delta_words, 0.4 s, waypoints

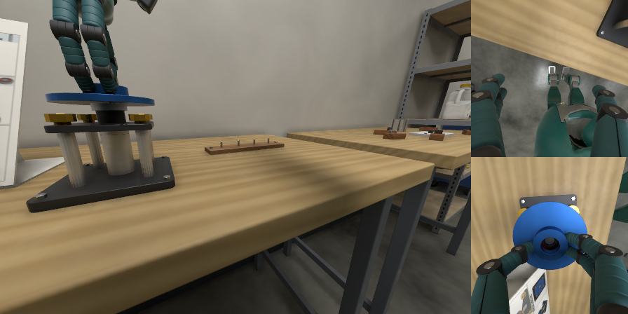R -187 -41 243, 1 100 0, 42 -1 -91, 44, tips 0 -31 145, 12 31 146, -12 30 146. L -264 -77 -13, 0 100 0, 76 0 65, 126, tips 0 75 145, 12 -74 147, -12 -74 147. Base. Camera 101, 0 26 97, 100 0 0

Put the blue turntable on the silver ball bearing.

R down 3 close 15t500524492i500482495m500482495 L right 0 B500500500
